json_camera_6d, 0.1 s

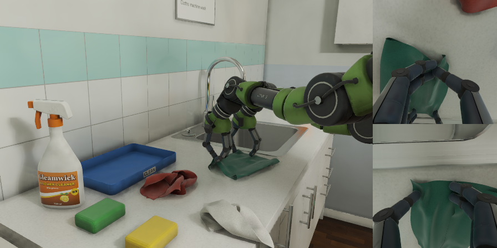R 216 100 1123, 2 97 22, 88 9 -47, 51, tips 0 -35 146, 12 34 147, -12 33 147. L 100 109 977, 0 97 24, -83 -14 54, 0, tips 0 4 142, 12 -5 144, -12 -7 145. Base. Camera 381, 1 -97 -24
{"right": {"position": [0.216, 0.100, 1.123], "rotation": [0.482, -0.204, 0.852, 0.876, 0.090, -0.474], "gripper": 0.051, "thumb": [0.000, -0.035, 0.146], "index": [0.012, 0.034, 0.147], "middle": [-0.012, 0.033, 0.147]}, "left": {"position": [0.100, 0.109, 0.977], "rotation": [-0.558, 0.203, -0.805, -0.830, -0.136, 0.541], "gripper": 0.000, "thumb": [0.000, 0.004, 0.142], "index": [0.012, -0.005, 0.144], "middle": [-0.012, -0.007, 0.145]}, "base": [0.000, 0.000, 0.000]}

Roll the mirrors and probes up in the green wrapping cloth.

{"right": {"position": [0.217, 0.106, 1.125], "rotation": [0.482, -0.204, 0.852, 0.876, 0.090, -0.474], "gripper": 0.051, "thumb": [0.000, -0.035, 0.146], "index": [0.012, 0.034, 0.147], "middle": [-0.012, 0.034, 0.147]}, "left": {"position": [0.100, 0.109, 0.977], "rotation": [-0.558, 0.202, -0.805, -0.830, -0.136, 0.541], "gripper": 0.000, "thumb": [0.000, -0.011, 0.133], "index": [0.012, 0.006, 0.139], "middle": [-0.012, 0.008, 0.138]}, "base": [0.000, 0.000, 0.000]}
